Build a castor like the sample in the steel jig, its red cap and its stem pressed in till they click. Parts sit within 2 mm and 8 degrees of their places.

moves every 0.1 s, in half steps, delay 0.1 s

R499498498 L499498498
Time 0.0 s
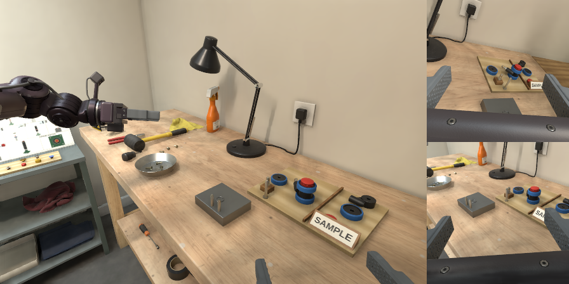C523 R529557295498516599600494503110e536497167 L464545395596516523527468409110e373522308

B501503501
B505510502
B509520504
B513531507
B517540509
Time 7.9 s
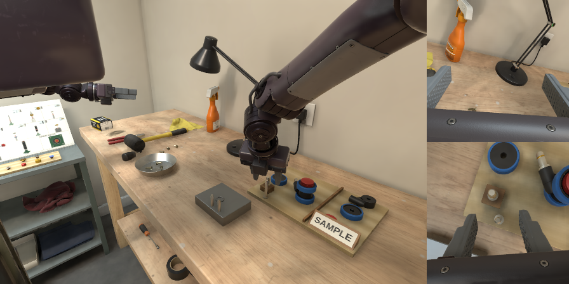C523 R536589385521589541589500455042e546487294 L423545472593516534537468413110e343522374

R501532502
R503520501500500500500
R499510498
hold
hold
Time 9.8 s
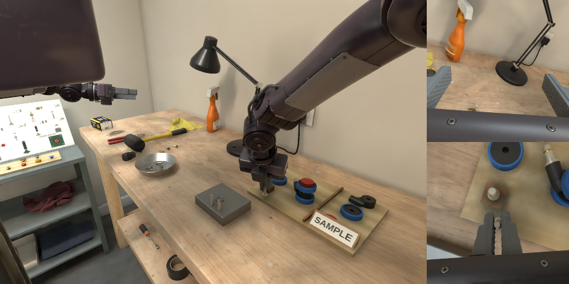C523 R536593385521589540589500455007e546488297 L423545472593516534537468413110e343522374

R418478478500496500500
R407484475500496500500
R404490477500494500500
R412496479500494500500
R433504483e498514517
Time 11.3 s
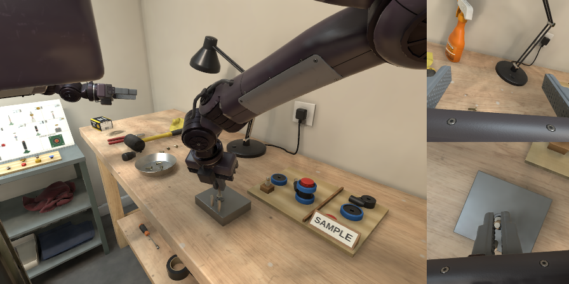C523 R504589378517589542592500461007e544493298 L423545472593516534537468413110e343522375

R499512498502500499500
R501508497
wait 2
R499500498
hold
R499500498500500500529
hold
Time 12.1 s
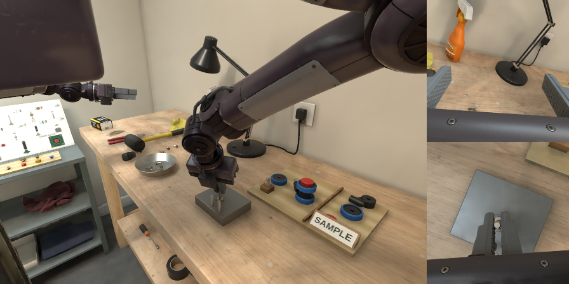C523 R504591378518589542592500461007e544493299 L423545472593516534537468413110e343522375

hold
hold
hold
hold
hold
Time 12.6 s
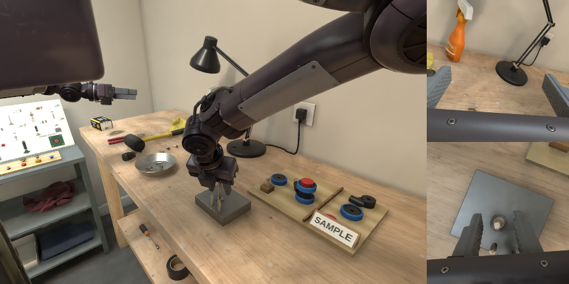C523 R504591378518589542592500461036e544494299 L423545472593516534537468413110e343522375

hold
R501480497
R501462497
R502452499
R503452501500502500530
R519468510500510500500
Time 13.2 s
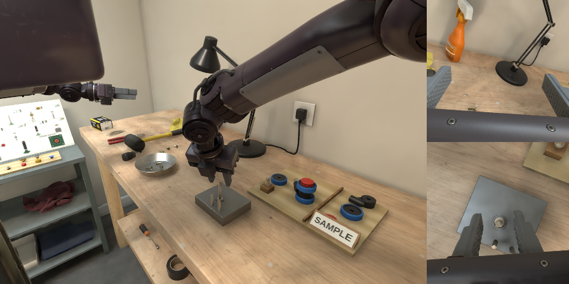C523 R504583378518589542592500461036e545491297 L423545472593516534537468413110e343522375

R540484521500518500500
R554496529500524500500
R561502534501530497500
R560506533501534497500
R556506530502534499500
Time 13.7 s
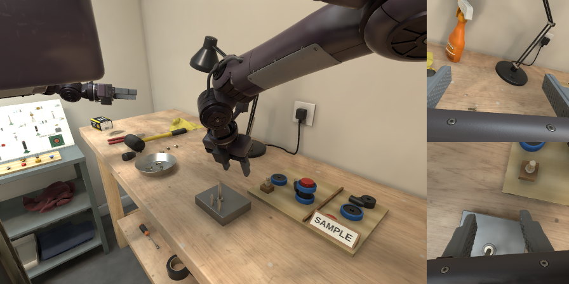C523 R515580385526589538583500445051e545492301 L423545472593516534538468413110e343522375

R554508527502534499500e497510539
R553508525502534499500
R553508528501534497500
R553510528501534497500
R553512528502534499500
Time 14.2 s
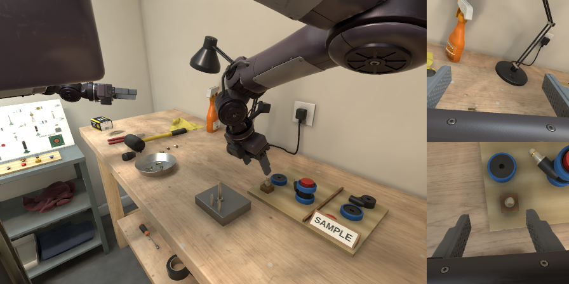C523 R532583394539588528558500419066e543496311 L423545472593516534537468413110e343522374

R554514527502534499500
R557518527501532497500
R557520527499530498500
R544518521500522500500
R529518514502514499500
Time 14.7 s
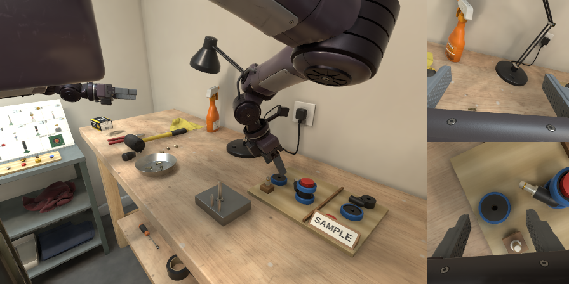C523 R548588402546588515531499405066e539501323 L423545472593516534538468413110e343522374

R515510505
hold
hold
hold
R501518502
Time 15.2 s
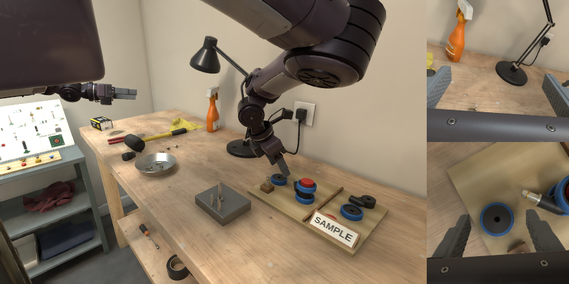C523 R550590404547587513527500404066e537502325 L423545472593516534537468413110e343522374

R505536504
R504542502
R504536500
R502524496
R500510496
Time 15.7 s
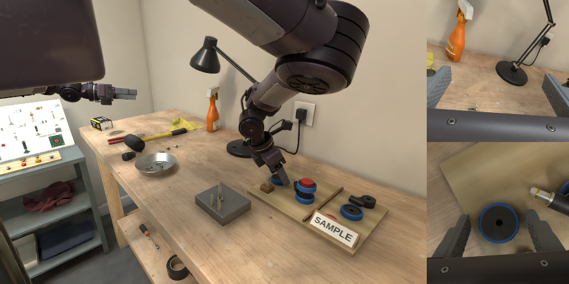C523 R551599405547587513527500404066e535504328 L423545472593516534537468413110e343522374

R501500497500502500500
R499498498
hold
R501500497500500500460
R501500497500500500460
R501498497500500500460
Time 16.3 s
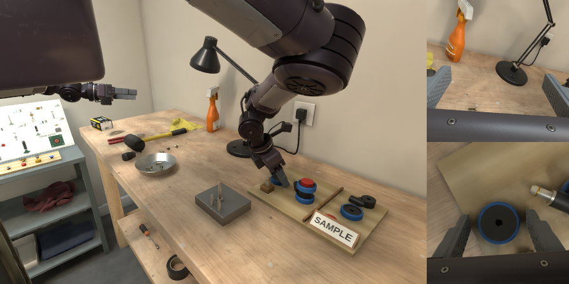C523 R551600405547587513526500404066e534505328 L423545472593516534537468413110e343522374

hold
R501498497502500499460
R500500496502500499490
R500500496500500500490
R498500497500500500490
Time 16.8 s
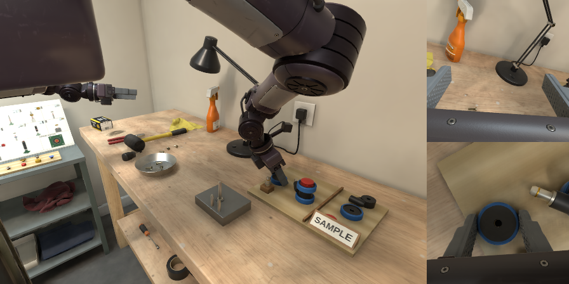C523 R551600405548587513526500404049e535505328 L423545472593516534537468413110e343522374

hold
hold
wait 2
R498480497500498500500
R494456494501494502500
R479436484501486502500
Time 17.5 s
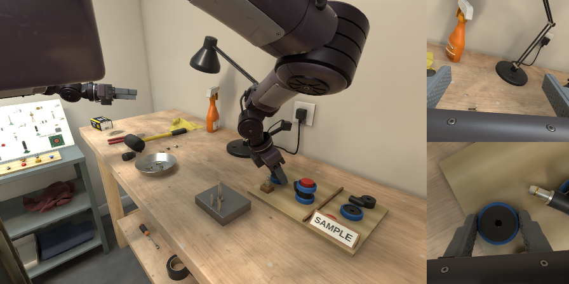C523 R551597405547587514528500404049e535504327 L423545472593516534537468413110e343522374

R456430472500476500500
R436436461499470498500
R423448454500466500500e521472456
R419462452500464500500e516476456
R417472451498464501500
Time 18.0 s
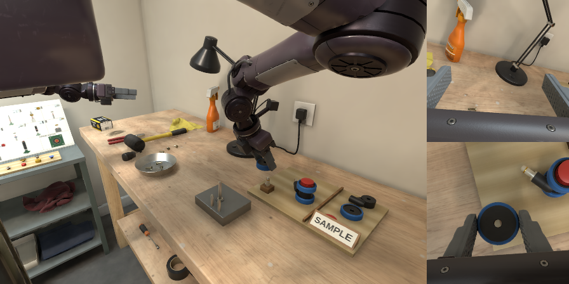C523 R535581396542587526552500414049e542497315 L423545472593516534537468413110e343522374

R413480448498464501500
R412484447500464500500
R412492447500468500500
R417500448500472500500
R439510461501480502500
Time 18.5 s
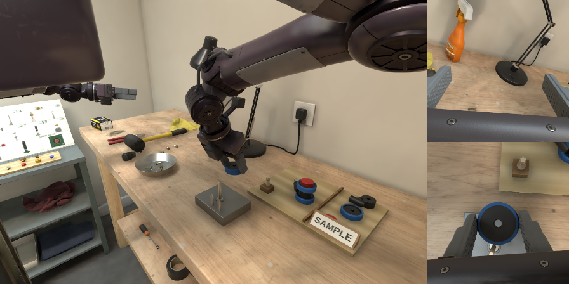C523 R512577382532587537577500436049e544494304 L423545472593516534537468413110e343522374

R461514476501488502500
R482510489
hold
hold
hold
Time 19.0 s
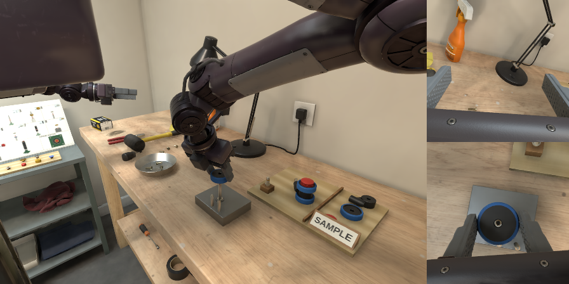C523 R504579378528587540581500442049e544494301 L423545472593516534537468413110e343522375

R498508497
R496516498
R499520498
R499522498
R499530498e503496517
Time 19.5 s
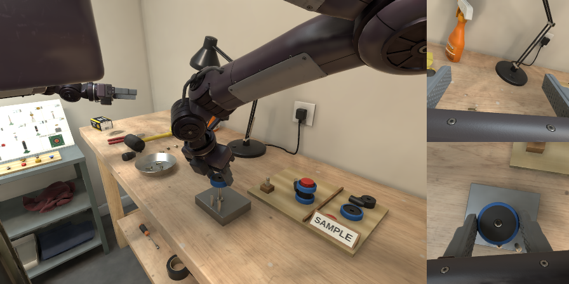C523 R504583377529587540581500442049e544494301 L423545472593516534537468413110e343522375

R501536497
R501538497
R498538497
R498532497
R499522498
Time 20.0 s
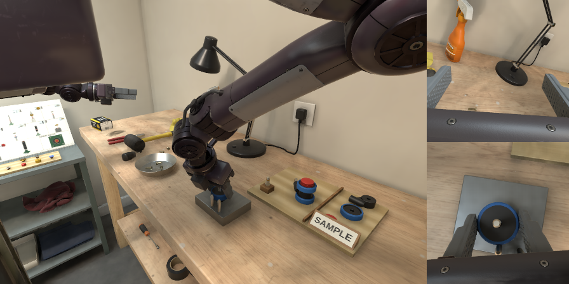C523 R504593378529587540581500442049e544495306 L423545472593516534537468413110e343522375

R501510497
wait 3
R499500498500500500514
R499500498500500500513
hold
hold
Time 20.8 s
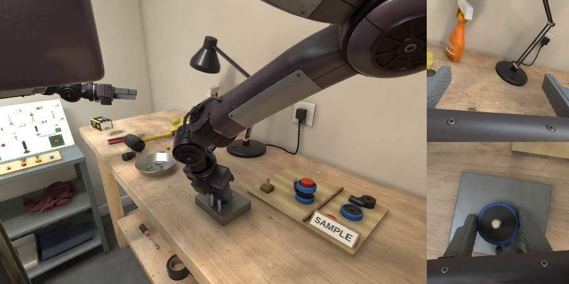C523 R504596378528587540581500442049e543495308 L423545472593516534537468413110e343522375

hold
hold
hold
hold
R501478497
R501456497500500500487
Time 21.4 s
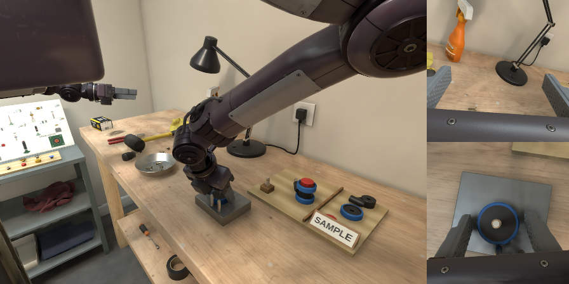C523 R504596378528587540581500442062e543495308 L423545472593516534537468413110e343522375

R505432497500504500500
R519416496500510500500
R553422495500514500500
R582442495497520499500
R599464496498524501500
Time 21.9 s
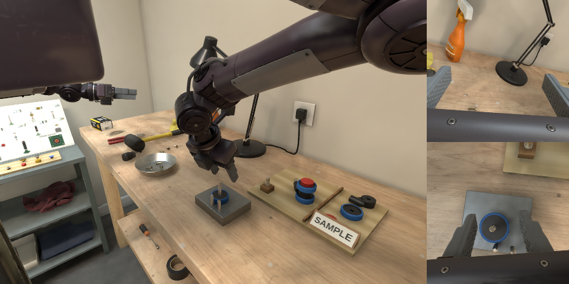C523 R509578377530587538578501437049e544493298 L423545472593516534537468413110e343522375

R608482496498526501500
R610494495498526501500
R607500494498528501500e504480491
R607506494498528501500
R605510495499528503500
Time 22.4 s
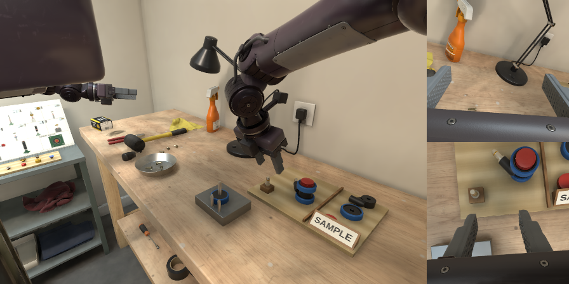C523 R539573377537588528560500420049e545487292 L423545472593516534537468413110e343522375

R604514496499530503500
R605518495498530501500
R604520496498528501500
R603522494499526503500
R600524494501524502500
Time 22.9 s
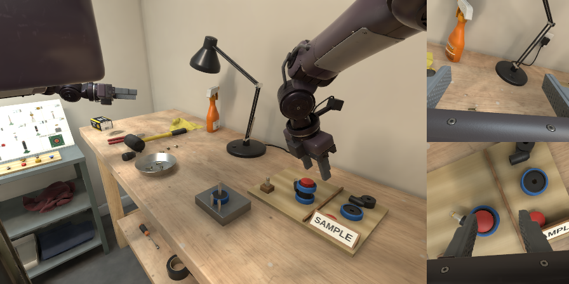C523 R568578376541590515536500407049e546487295 L423545472593516534538468413110e343522374

R600528494500524500500
R595530497500522500500
R586530497500518500500
R564526498500512500500
R540520498500508500500
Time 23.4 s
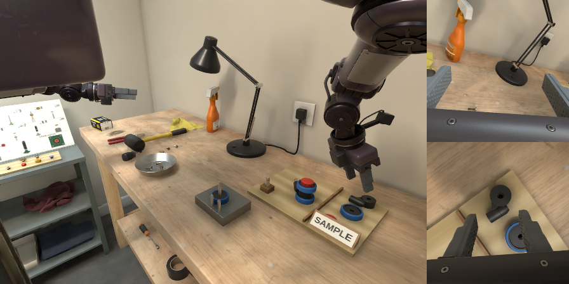C523 R595586375542591506515500401049e545491306 L423545472593516534538468413110e343522374

R518510499
R503502498
hold
hold
R504518500500494500500
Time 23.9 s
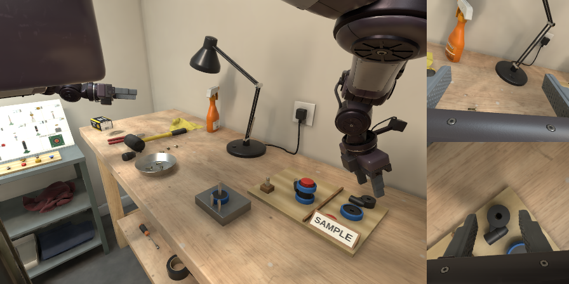C523 R601589375542591504511500401049e544493310 L423545472593516534537468413110e343522374

R509536500500490500500
R506542499500492500500
R504536500502496499500
R502522499
R499508498
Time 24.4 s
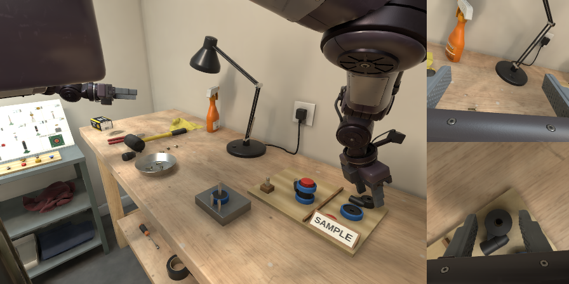C523 R603598376542591507517500401049e542496313 L423545472593516534538468413110e343522374

R497500499
hold
R499498498500500500460
R499500498500500500460
R499500498500500500460
hold
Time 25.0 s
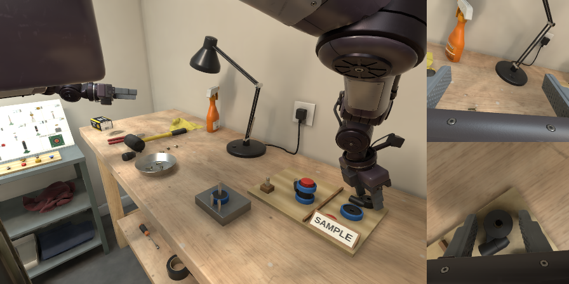C523 R603600376542591507517500401049e542497314 L423545472593516534537468413110e343522374

R499498498500500500460
R499498498500500500467
hold
hold
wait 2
R496478498500496500500
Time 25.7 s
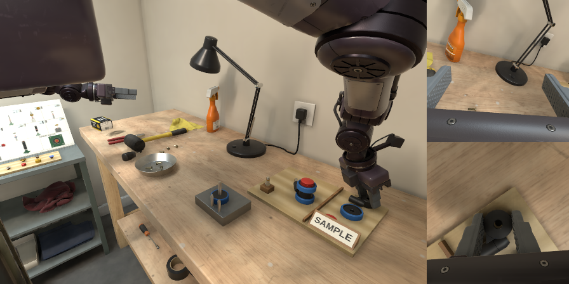C523 R603600376542591507517500401032e542497314 L423545472593516534537468413110e343522374

R489458497500492500500
R465444499500484500500e516462456
R438438501500472500500
R419442500500464500500
R407454502501458502500
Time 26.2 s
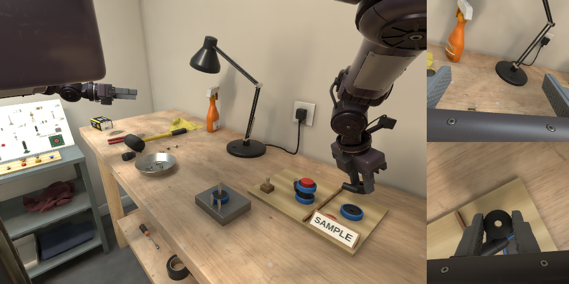C523 R594587376541590514533500406032e545490304 L423545472593516534537468413110e343522374

R401464504501454502500
R399470505500452500500
R399476505500450500500
R401480504498450501500
R403482503498450501500
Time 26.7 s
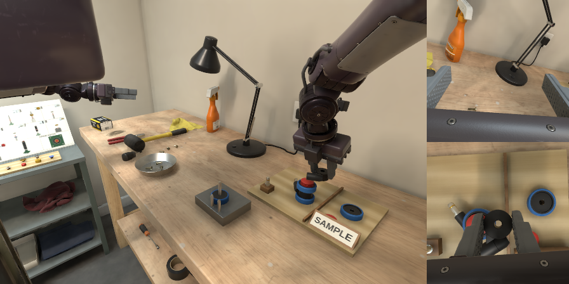C523 R569578377532590529567500426032e545483288 L423545472593516534537468413110e343522374

R402482501500450500500
R402486501501452502500
R402488501501452502500
R399490500500450500500e500494496
R394492500500452500500e502496503
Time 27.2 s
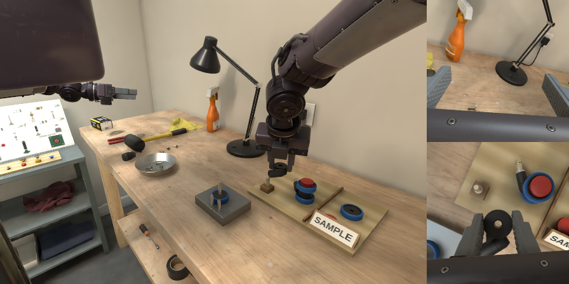C523 R539574378513591540595499469032e544481281 L423545472593516534537468413110e343522375

R392496500501454502500e501502511
R391502498501456502500
R396508499500460500500
R407514498500466500500
R435520498500476500500
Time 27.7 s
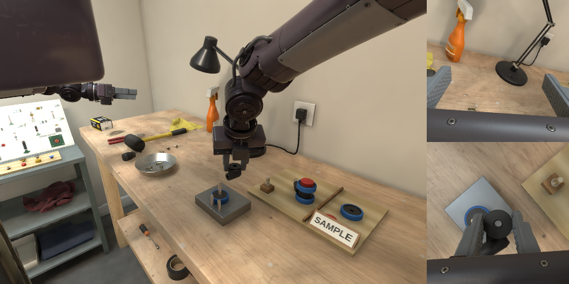C523 R510575378496591542599499511032e545482284 L423545472593516534537468413110e343522375

R461524497500486500500
R485516497500494500500
hold
hold
hold
R499498498
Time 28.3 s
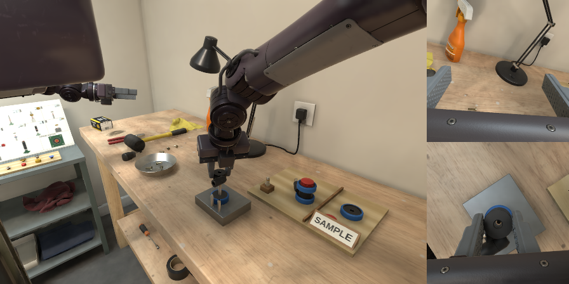C523 R503579378492591541598499520032e545486288 L423545472593516534537468413110e343522375

R499504498
R499512498501498502500
R501518497
R502520499500500500500
R499522498
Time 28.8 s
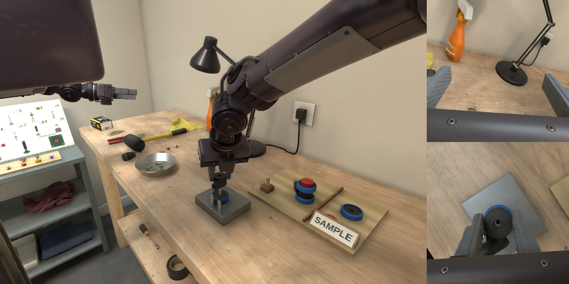C523 R503582378491591542598500521032e545487288 L423545472593516534537468413110e343522375

R499528498
R499528498
R499522498
R498518497
R501516497
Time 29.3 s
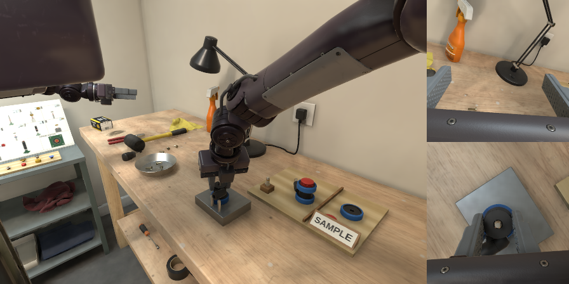C523 R503589378491591541598500521032e544490290 L423545472593516534537468413110e343522375

R499510498
R499504498
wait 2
R499500498500500500514
R499500498500500500513
hold
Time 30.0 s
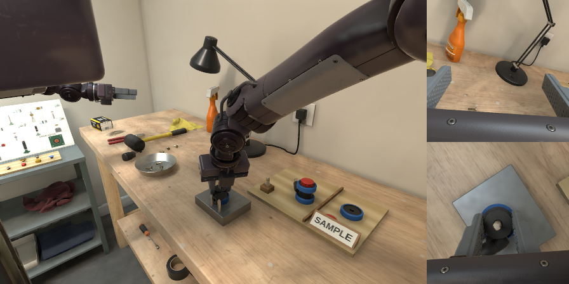C523 R503591378491591541598500521032e544491291 L423545472593516534537468413110e343522375

hold
hold
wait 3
R501478497
R504454495500504500520
R522436494502514499500
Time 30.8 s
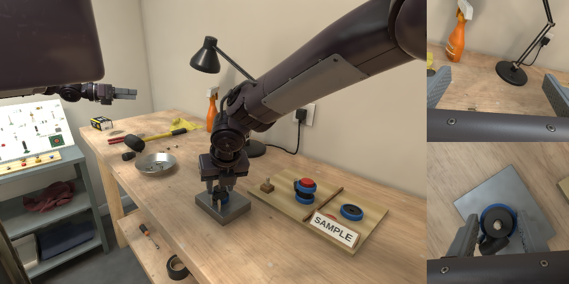C523 R503589378491591541598500521045e544491290 L423545472593516534537468413110e343522375

R544426493503522501500
R572440489503530501500
R592462484502534499500
R598482483503536501500
R599496485503536501500e494480473
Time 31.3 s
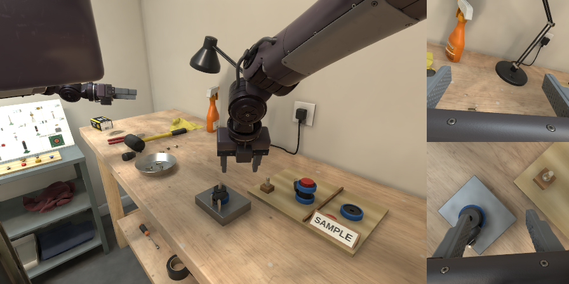C523 R519574376501590544600500498065e543482279 L423545472593516534537468413110e343522375

R597506484502536499500
R592508484502536499500
R590512483503536498500
R588516484503536498500
R589520482502536499500
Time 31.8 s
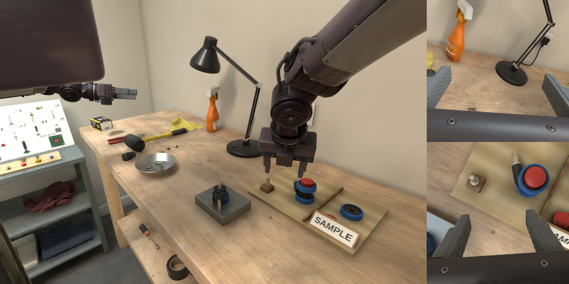C523 R545575372516589543593500464065e542479274 L423545472593516534537468413110e343522375

R591522482501536497500
R596526482502536496500
R596530482503536498500
R593534481502532499500
R587536483501528497500
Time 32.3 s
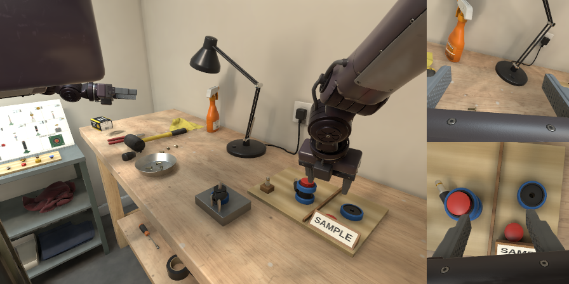C523 R572582367531588537575501434065e542482277 L423545472593516534538468413110e343522375

R565532488501520497500e508512530
R540522493501512497500
R517510497501506497500
R501504495500502500500
R496498498
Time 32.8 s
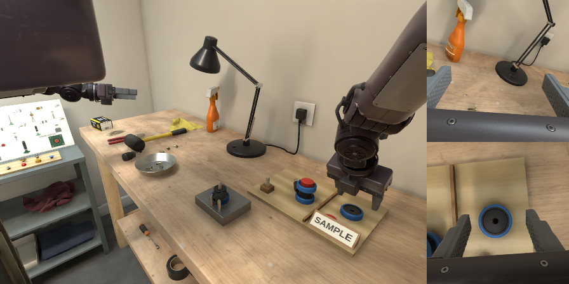C523 R587590365538587531564500423065e544485283 L423545472593516534538468413110e343522374

hold
hold
hold
R498498501
R498498501
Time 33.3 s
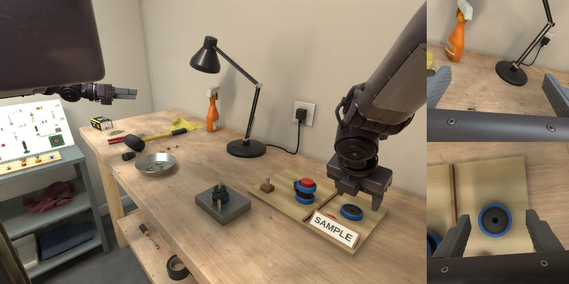C523 R587590365538587531563500423065e544485283 L423545472593516534537468413110e343522374

hold
hold
R498518504
R495536507
R497542506
R499538503
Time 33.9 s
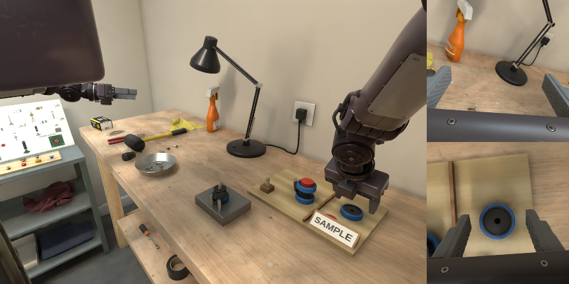C523 R587594366538587531563500423065e544488286 L423545472593516534538468413110e343522374

R500522500
R499508498
R499500498
hold
R499498498500500500460
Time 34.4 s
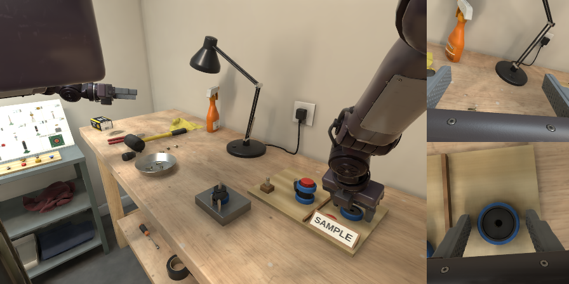C523 R587600367538587531563500423065e544491288 L423545472593516534537468413110e343522374

R498500501500500500460
R498500501500500500460
hold
R499498498500500500460
R499498498502500499460
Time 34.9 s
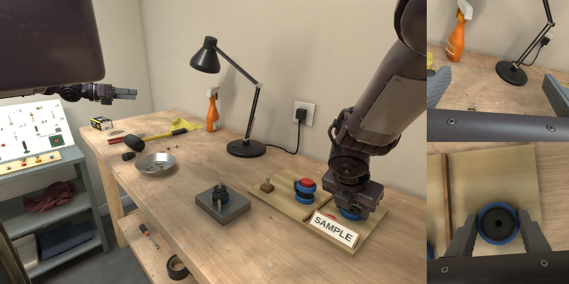C523 R587600367538587531563500423048e544491289 L423545472593516534537468413110e343522374

R499498498502500499490
R498498497500500500490
R499498498500500500490
hold
hold
hold
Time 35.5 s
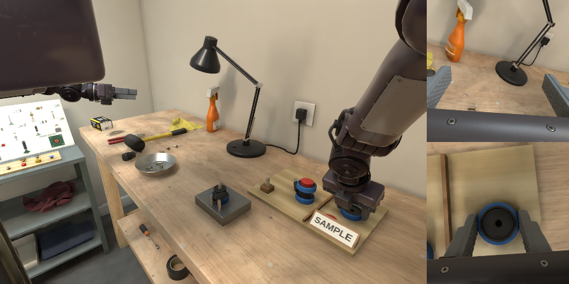C523 R587600367538587532563500423048e544491288 L423545472593516534537468413110e343522374

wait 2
R495478499
R488456500500498500500
R465440504500494500500
R435438507500492500500
R415444509499490498500
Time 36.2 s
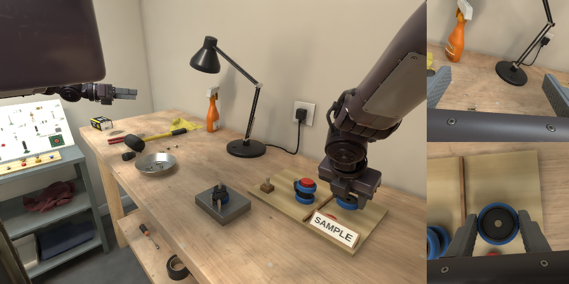C523 R582590368537587533566500425048e544487284 L423545472593516534537468413110e343522374

R403456512500488500500
R396466516500486500500
R395472514498484501500
R393478515498484501500e503496505
R392482513500486500500
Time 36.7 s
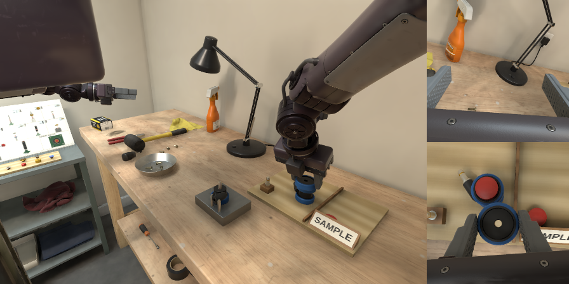C523 R554580371533587537575500434048e542483278 L423545472593516534537468413110e343522374

R392486513500486500500
R391490514500484500500
R391492514500486500500
R392494513501486502500
R394500512501488502500
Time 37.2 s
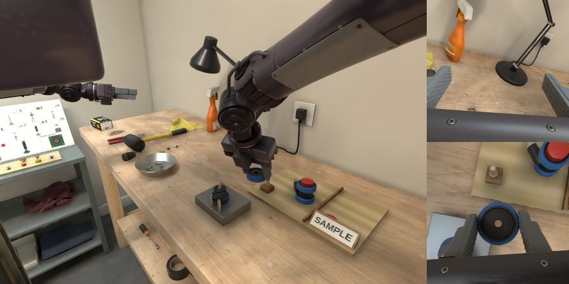C523 R524577375528587541583500445048e543486283 L423545472593516534537468413110e343522375

R403504512500490500500e503532554
R426510508500492500500e502526547
R455512505
R477508499500498500500
R494502497
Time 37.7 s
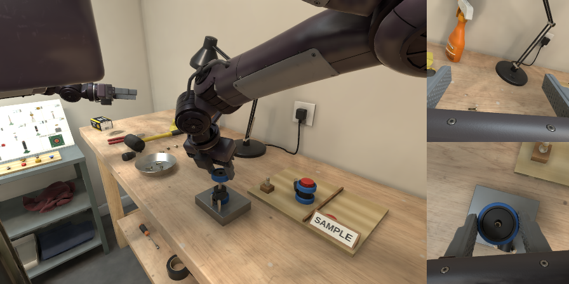C523 R505579378525587543587500451048e543494294 L423545472593516534537468413110e343523375

hold
R501500497
hold
hold
R501508497
R501518497
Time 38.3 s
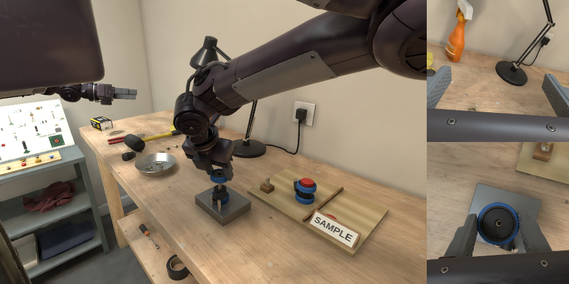C523 R504579378524587543587500451048e543494294 L423545472593516534537468413110e343523375

R501522497
R499522498
R501522497
R501518497
R499510498
